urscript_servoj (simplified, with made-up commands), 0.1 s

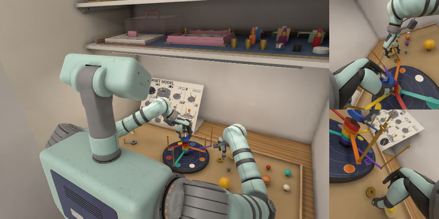R joints 44 28 -24 90 69 -89 28, 564 -125 61, 0 0 -100, 82 58 0, 30, tips 13 10 104, 13 69 105, 5 36 63. L joints 52 31 -31 97 90 -92 43, 505 41 131, -18 -20 -96, -74 67 0, 17, tips 14 -19 104, 13 -58 105, 6 -38 52. Torso joints 299. Base. Camera -220 -345 737, 72 50 -48, 54 -84 -6
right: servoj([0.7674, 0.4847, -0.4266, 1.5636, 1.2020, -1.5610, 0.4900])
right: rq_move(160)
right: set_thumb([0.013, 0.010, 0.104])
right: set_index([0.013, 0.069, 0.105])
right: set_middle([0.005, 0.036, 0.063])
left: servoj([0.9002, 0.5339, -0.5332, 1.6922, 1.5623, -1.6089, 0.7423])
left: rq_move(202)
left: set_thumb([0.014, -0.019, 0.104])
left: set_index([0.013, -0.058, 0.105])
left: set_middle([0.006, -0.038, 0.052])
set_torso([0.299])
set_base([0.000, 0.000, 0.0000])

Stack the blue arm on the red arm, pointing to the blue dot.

right: rq_move(161)
left: servoj([0.8899, 0.5293, -0.5369, 1.6914, 1.5486, -1.5994, 0.7351])
left: rq_move(249)
left: set_thumb([0.018, -0.055, 0.089])
left: set_index([0.019, -0.022, 0.087])
set_base([0.000, 0.000, 0.0001])
